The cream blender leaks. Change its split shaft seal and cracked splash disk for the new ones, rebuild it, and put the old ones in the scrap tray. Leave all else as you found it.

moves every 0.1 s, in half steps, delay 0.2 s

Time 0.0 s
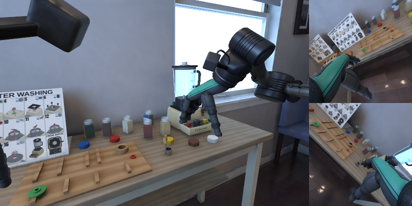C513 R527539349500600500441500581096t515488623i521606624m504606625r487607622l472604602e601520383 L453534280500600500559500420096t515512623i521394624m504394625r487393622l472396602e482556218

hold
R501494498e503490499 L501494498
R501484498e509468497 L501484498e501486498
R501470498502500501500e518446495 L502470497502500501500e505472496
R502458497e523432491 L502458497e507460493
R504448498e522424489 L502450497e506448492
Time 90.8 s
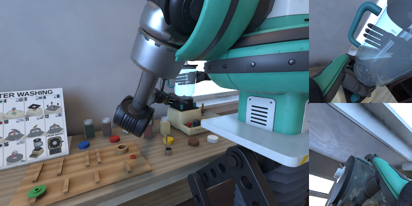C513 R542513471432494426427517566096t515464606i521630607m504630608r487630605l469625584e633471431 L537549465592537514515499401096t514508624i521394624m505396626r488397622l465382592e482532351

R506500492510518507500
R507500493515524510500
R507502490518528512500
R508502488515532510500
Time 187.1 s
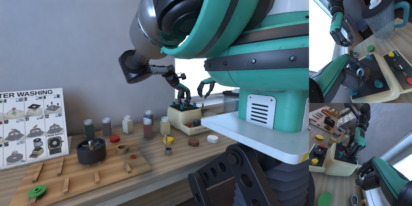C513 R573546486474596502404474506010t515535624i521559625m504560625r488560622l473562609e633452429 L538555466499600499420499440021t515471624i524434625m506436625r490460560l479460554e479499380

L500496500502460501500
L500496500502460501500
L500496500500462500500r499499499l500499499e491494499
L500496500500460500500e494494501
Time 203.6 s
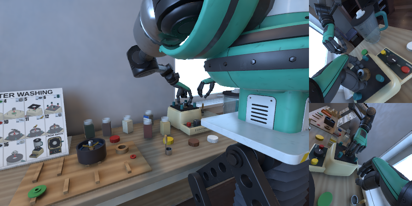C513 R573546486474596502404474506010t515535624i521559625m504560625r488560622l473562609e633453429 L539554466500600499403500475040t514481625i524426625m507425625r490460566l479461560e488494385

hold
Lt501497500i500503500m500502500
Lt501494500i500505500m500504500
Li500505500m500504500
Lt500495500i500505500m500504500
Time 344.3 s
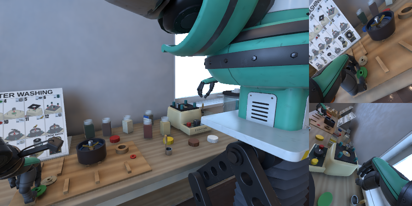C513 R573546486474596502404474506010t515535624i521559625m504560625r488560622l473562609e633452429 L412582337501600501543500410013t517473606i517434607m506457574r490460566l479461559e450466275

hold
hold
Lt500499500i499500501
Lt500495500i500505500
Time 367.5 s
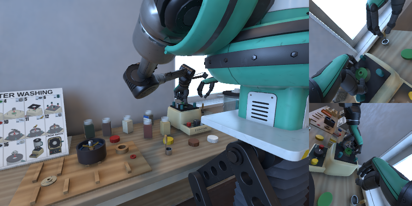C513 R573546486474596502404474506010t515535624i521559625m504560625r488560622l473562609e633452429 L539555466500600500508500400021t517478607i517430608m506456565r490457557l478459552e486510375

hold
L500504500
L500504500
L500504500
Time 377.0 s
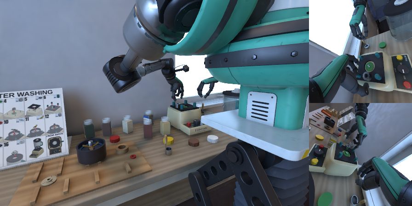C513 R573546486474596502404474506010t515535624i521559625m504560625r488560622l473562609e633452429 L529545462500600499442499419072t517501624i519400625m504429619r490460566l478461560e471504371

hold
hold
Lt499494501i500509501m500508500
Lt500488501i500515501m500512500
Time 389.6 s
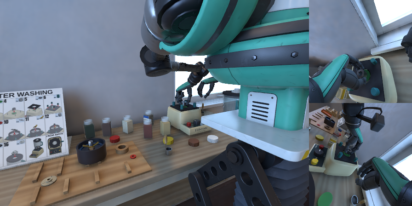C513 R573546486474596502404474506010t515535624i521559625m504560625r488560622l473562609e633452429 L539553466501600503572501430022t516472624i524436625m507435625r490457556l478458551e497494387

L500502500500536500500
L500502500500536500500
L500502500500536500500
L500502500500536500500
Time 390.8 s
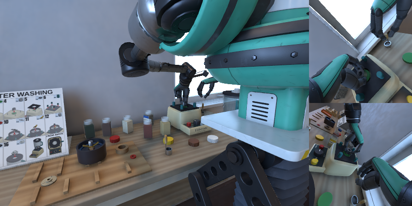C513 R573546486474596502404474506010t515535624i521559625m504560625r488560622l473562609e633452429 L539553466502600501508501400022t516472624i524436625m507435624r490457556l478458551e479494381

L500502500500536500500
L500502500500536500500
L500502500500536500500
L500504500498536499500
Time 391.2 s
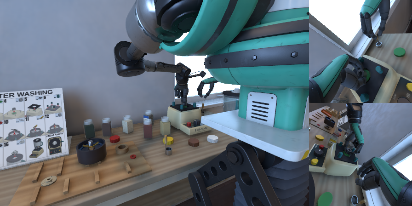C513 R573546486474596502404474506010t515535624i521559625m504560625r488560622l473562609e633452429 L539553466502600501483501401022t516472624i524436625m507435624r490457556l478458551e476493380

L500502500498536499500
L500502500500536500500
L500502500500536500500
L500502500500534500500
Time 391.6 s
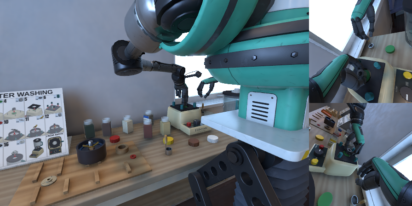C513 R573546486474596502404474506010t515535624i521559625m504560625r488560622l473562609e633452429 L539553466502600500457501410022t516472624i524436625m507435624r490457556l478458551e474493379

L500504500498534499500
L500504500498536499500
L500502500500536500500
L500502500500536500500
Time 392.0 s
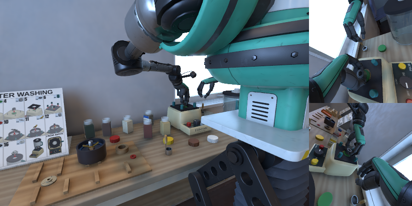C513 R573546486474596502404474506010t515535624i521559625m504560625r488560622l473562609e633452429 L539553466502600499439500421022t516472624i524436625m507435624r490457556l478458551e475493379

L500504500500536500500
L500504500500536500500
L500502500500536500500
L500502500498536499500
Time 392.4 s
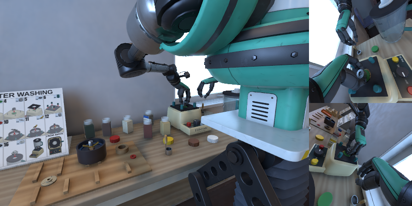C513 R573546486474596502404474506010t515535624i521559625m504560625r488560622l473562609e633452429 L539553466502600499421501439022t516473624i524436625m507435624r490457556l478458551e478495380

L500504500498536499500
L500504500500536500500
L500502500500534500500
L500502500499528502500
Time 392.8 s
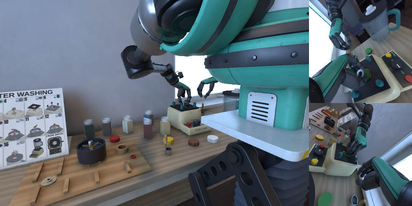C513 R573546486474596502404474506010t515535624i521559625m504560625r488560622l473562609e633452429 L539553466502600498408501460022t516473624i524436625m507435624r490457556l478458551e485495383

L500502500499522502500
L500502500500514500500
hold
hold
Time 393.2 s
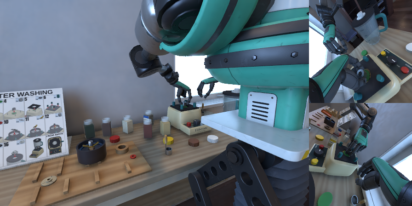C513 R573546486474596502404474506010t515535624i521559625m504560625r488560622l473562609e633452429 L539553466501600498403501475022t516473624i524436625m507435624r490457556l478458551e490494385

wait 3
Lt500490498i499505499m500504499
Lt500499500i500500501m500501500
Lt500501500i500499500m500499500
Lt500501500i500499500m500498500
Lt500501500i500498500m500498500
Lt500502500i500497500m500497500
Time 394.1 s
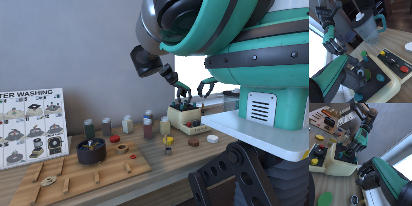C513 R573546486474596502404474506010t515535624i521559625m504560625r488560622l473562609e633452429 L539553466501600498403501476026t516475624i524435626m507433625r490457556l478458551e491494385

Lt500507499i500491499m500493500r500502504l501502502
Li500493499m500494500l501503503
Lt499503500r500502507l500501505
Lr500500504l500500504
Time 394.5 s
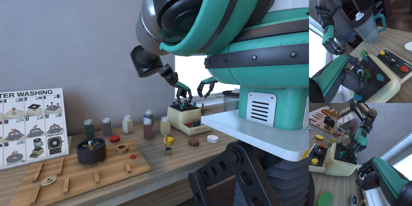C513 R573546486474596502404474506010t515535624i521559625m504560625r488560622l473562609e633452429 L539554466501600498403501476039t516481624i524427625m507427625r490458559l479460553e491494385

L500500500500496500500r500500504l501501503
L500500500500492500500l501501503
L498500499501484503500r500500502l500500502
L500498500502474504500r500500502
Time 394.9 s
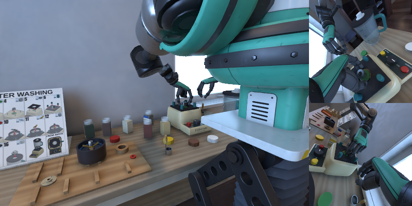C513 R573546486474596502404474506010t515535624i521559625m504560625r488560622l473562609e633452429 L539554466501600498404501473040t515481624i524426625m507426625r490459564l479462558e490494385

L500498500503466502500r500501501
L501498498502462501500r500501501l500500501
L501500498502460501500
L501498498502460501500
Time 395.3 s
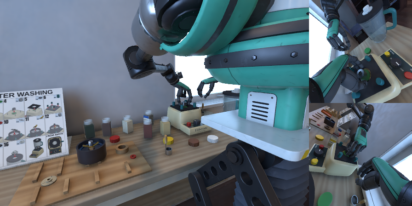C513 R573546486474596502404474506010t515535624i521559625m504560625r488560622l473562609e633452429 L538554466499600499412499453040t515481624i524426625m507426625r490460566l478461559e483495382

L500500500500460500500
L500500500500460500500e477488494
L500500500500460500500e481486496
L498498499500460500500e485488497
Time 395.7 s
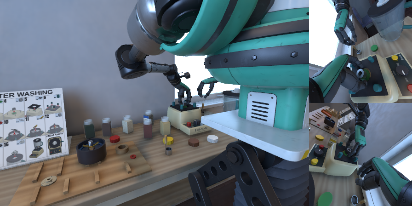C513 R573546486474596502404474506010t515535624i521559625m504560625r488560622l473562609e633452429 L539554466499600499428499430040t515481624i524426625m507426625r490460566l478461560e477494380

L500498500500460500500
L500500500500460500500
L501500498500460500500
L501500498500460500500
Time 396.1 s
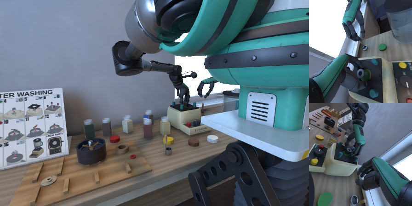C513 R573546486474596502404474506010t515535624i521559625m504560625r488560622l473562609e633452429 L539553466499600499450499413040t515481624i524426625m507426625r490460566l478461560e475493379

L500500500502460501500
L500500500502460501500
L501500498500460500500
L500500500500460500500
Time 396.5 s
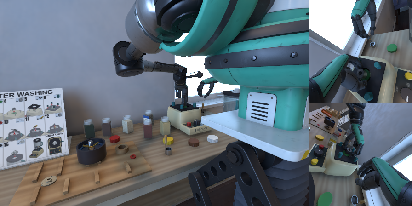C513 R573546486474596502404474506010t515535624i521559625m504560625r488560622l473562609e633452429 L539554466499600500476500403040t515481624i524426625m507426625r490460566l478461560e476494380

L502500501500462500500
L502500501500462500500e522500510
L500500500500460500500
L500498500501460503500
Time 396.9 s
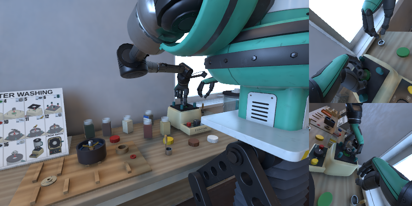C513 R573546486474596502404474506010t515535624i521559625m504560625r488560622l473562609e633452429 L539554466500600499504499400040t515481624i524426625m507426625r490460566l478461560e480495381

L500498500501460503500
L500500500500460500500
L500500500500460500500
L500500500500462500500
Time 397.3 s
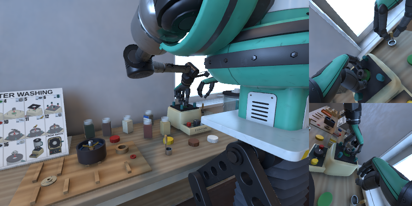C513 R573546486474596502404474506010t515535624i521559625m504560625r488560622l473562609e633452429 L539554466500600500532500405040t515481624i524426625m507426625r490460566l478461560e485496383

L500498500501462503500
L499498497499460502500e538496512
L501498498500460500500e539494510
L500498500500460500500e542496510
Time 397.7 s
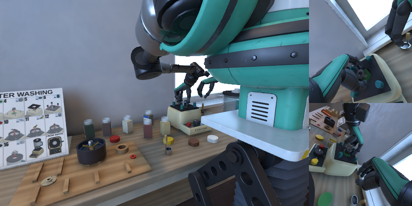C513 R573546486474596502404474506010t515535624i521559625m504560625r488560622l473562609e633452429 L539554466500600499560500420040t515481624i524426625m507426625r490460566l478461560e493496385

L500500500500462500500
L501500498501462503500
L501500498501468503500
L501500498500478500500
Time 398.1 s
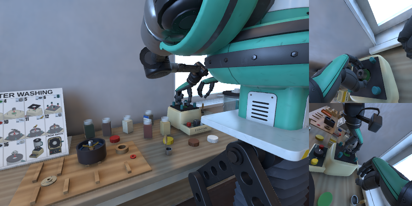C513 R573546486474596502404474506010t515535624i521559625m504560625r488560622l473562609e633452429 L539554466500600500577500436040t515481624i524426625m507426625r490460566l478461560e501496387

L500500500500488500500
hold
L500498500500498500500
hold
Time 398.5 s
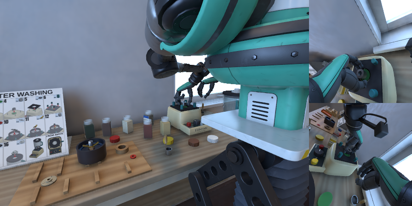C513 R573546486474596502404474506010t515535624i521559625m504560625r488560622l473562609e633452429 L539554466499600500583500445040t515481624i524426625m507426625r490460566l478461560e505496387

hold
L500500500t500497500i500502500m499502500
Lt500495500i500504500m499504500
hold
Lt500496500i500504500m500504500
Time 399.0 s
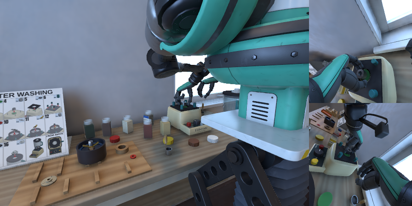C513 R573546486474596502404474506010t515535624i521559625m504560625r488560622l473562609e633452429 L539554466500600500584500445035t515478624i524428625m506428625r490460566l478461560e505496387

Lt500496500i500504500m500504500
Li500504500m500504500
Lt500501500i500504500m500504500
Li500504500m500504500
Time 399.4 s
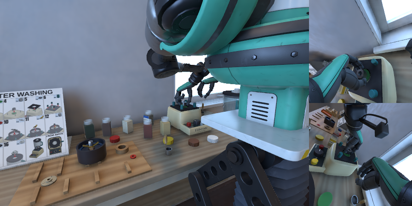C513 R573546486474596502404474506010t515535624i521559625m504560625r488560622l473562609e633452429 L539554466500600500584500445026t515474624i524433625m506433625r490460566l478461560e505496387

L498500499500502500500t500496499i499500500m500501500
L501500498500508500500t501487497i499504499m500504498r500500498l501499498
L499498497500514500500t502479494i499508497m500508496r500500497
L498498499500528500500t502478494i499511497m500510496r500500497l501500497
L499498502500540500500t501479494r500500497l500500497
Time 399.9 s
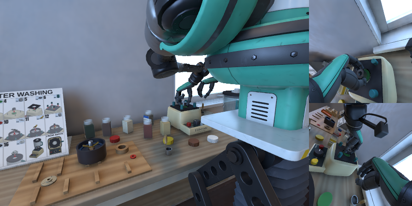C513 R573546486474596502404474506010t515535624i521559625m504560625r488560622l473562609e633452429 L539554466500600500582500442024t515473624i523434625m506434625r490460565l479461559e503496387

L497498501500548500500r500500497
L497498501500552500500r500500497l500500498e442494492
L499500502500554500500r500500497l500499498e444492490
L499500502500554500500e449494489
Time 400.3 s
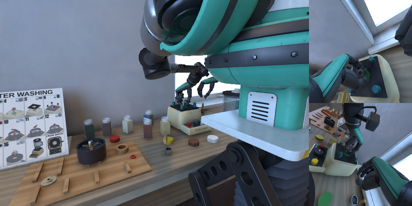C513 R573546486474596502404474506010t515535624i521559625m504560625r488560622l473562609e633452429 L539554466499600500563500422022t516472624i524435625m506435624r490460561l479460555e493496385

L499498502499552497500r500499497l500499498e453496487
L499498502499552497500e457494485
L499498502500552500500e461494486
L500498500500554500500r499499499l500499498e463494487
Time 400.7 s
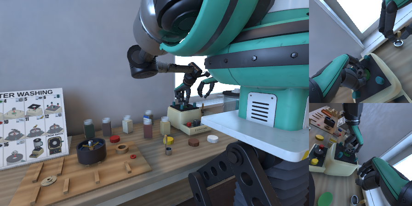C513 R573546486474596502404474506010t515535624i521559625m504560625r488560622l473562609e633452429 L539554466500600499530499405022t516472624i524435625m506435624r491459558l479459553e484495383

L500500500501554498500e466494489
L500498500501552498500
L500498500501552498500r500498499
L499498502500552500500
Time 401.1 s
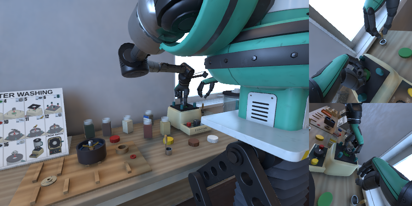C513 R573546486474596502404474506010t515535624i521559625m504560625r488560622l473562609e633452429 L539554466499600499493499400022t515472624i524435625m506435624r490458556l478458551e478494380

L499498502498552499500
L500498500500552500500
L500498500501552498500
L500500500501552498500
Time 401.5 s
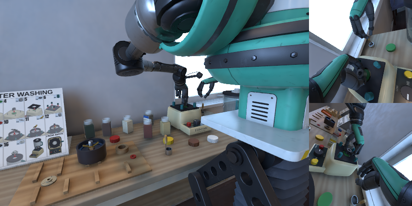C513 R573546486474596502404474506010t515535624i521559625m504560625r488560622l473562609e633452429 L539554466499600499458499409022t516472624i524435625m506435624r490457556l478458551e475493379

L500500500498554499500
L500498500500554500500
L502500501500554500500
L502500501500552500500
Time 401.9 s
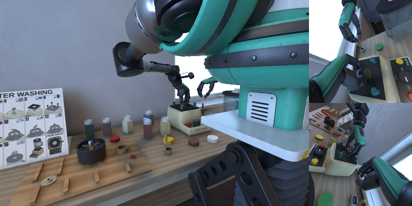C513 R573546486474596502404474506010t515535624i521559625m504560625r488560622l473562609e633452429 L538554466499600499428499431022t516472624i524435625m506435624r490457556l478458551e478494380

L500500500500552500500
L500498500500548500500
L500498500500536500500
L500498500500524500500
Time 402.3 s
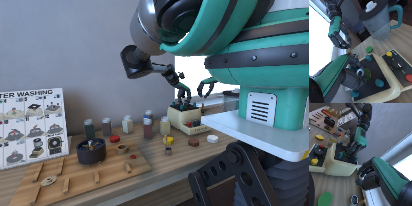C513 R573546486474596502404474506010t515535624i521559625m504560625r488560622l473562609e633452429 L538554466499600499408499460021t516472624i524435625m506436624r490457556l478458551e486495383

L500498500500512500500
Lt500480493m500508497
hold
hold
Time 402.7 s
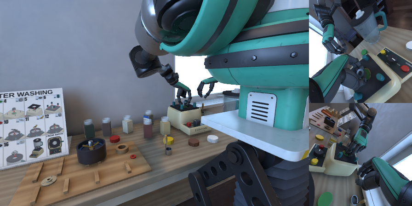C513 R573546486474596502404474506010t515535624i521559625m504560625r488560622l473562609e633452429 L538554466500600499403500474021t516472624i524435625m506436624r490457556l478458551e490494385

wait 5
Lt500490498i499505499m500504499
Lt500501500i500501500m500501500
Li500499500m500499500
Lt500501500i500498500m500498500
Lt500501500i500498500m500498500
Lt500502500i500497500m500497500
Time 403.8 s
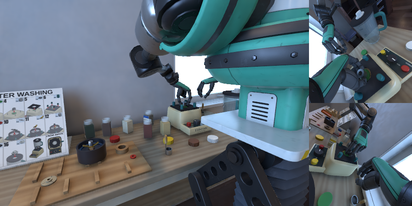C513 R573546486474596502404474506010t515535624i521559625m504560625r488560622l473562609e633452429 L538554466500600499403499474026t516474624i524433626m506433625r490457556l478458551e490494385

Lt499507500i500493500m500494500r500502504l500501503
L500498500t499506500m500494500
Lr500502507l501502506
Lt500501500m500498500l500501503
L498500499500496500500r500500504
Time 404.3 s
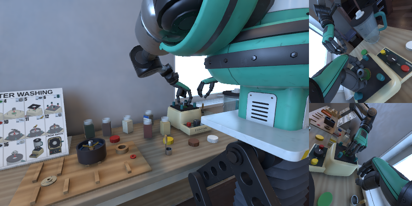C513 R573546486474596502404474506010t515535624i521559625m504560625r488560622l473562609e633452429 L538554466500600499403499474039t515480624i524426626m506427625r490459559l478459553e490494385

L498500499500488500500r500500502l500500502
L498500499502474501500r500500502e466500489
L501500498502458501500e453498484
L501498498500446500500l500500501
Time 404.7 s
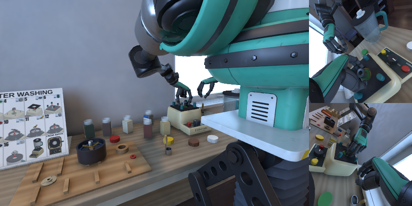C513 R573546486474596502404474506010t515535624i521559625m504560625r488560622l473562609e633452429 L538554466499600499405499469040t515481624i524426626m506426625r490459565l478460557e487494384

L501500498500442500500
L500498500501440498500l501501501
L501498498501438498500
L501498498500436500500
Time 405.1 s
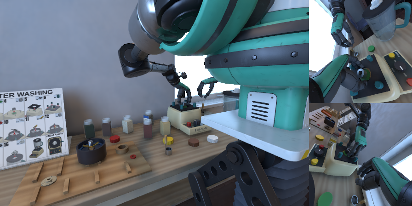C513 R573546486474596502404474506010t515535624i521559625m504560625r488560622l473562609e633452429 L538554466499600499423499437040t515481624i524426626m506426625r490459566l478460558e478493380

L501498498500436500500
L500500500500436500500
L500498500500438500500e508496506
L502500501500438500500e518498510
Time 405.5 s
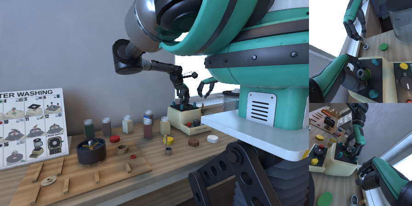C513 R573546486474596502404474506010t515535624i521559625m504560625r488560622l473562609e633452429 L538554466499600499462499407040t515481624i524426626m506426625r490459566l479461559e475492380

L500498500502436501500
L503500499502436501500
L501498498500436500500
L502500501500438500500
